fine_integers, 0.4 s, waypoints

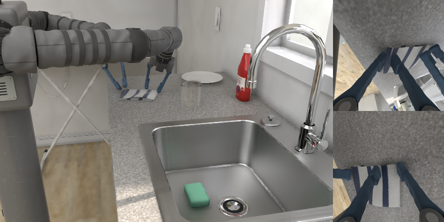R 554 205 937, -17 40 -90, 90 -31 -30, 39. L 425 255 938, 23 -48 -85, 86 -30 40, 11. Camera 213 -1062 1373, 28 88 -39, 95 -30 0
55439,20543,93739,-22361,-15135,-1215,3921,42468,25536,93849,21640,14128,-935,1081

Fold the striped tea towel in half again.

54549,20922,94811,-22341,-15109,-1151,3952,42498,25546,93843,21643,14133,-950,1081
